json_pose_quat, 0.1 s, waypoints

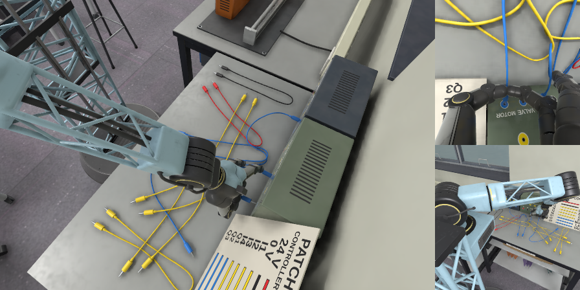R 818 -270 52, 38 18 -91, 3 98 21, 0, tips 0 -11 159, 30 95 176, 0 7 161, -30 94 176. Camera 811 -469 712, -15 44 -89, 93 37 3
{"arm": {"position": [0.818, -0.270, 0.052], "rotation": [0.190, 0.033, 0.976, 0.099], "gripper": 0.000, "thumb": [0.000, -0.011, 0.159], "index": [0.030, 0.095, 0.176], "middle": [0.000, 0.007, 0.161], "ring": [-0.030, 0.094, 0.176]}}

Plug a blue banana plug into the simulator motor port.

{"arm": {"position": [0.822, -0.271, 0.052], "rotation": [0.188, 0.034, 0.976, 0.102], "thumb": [0.000, 0.004, 0.149], "middle": [0.000, -0.017, 0.144], "ring": [-0.030, 0.095, 0.176]}}
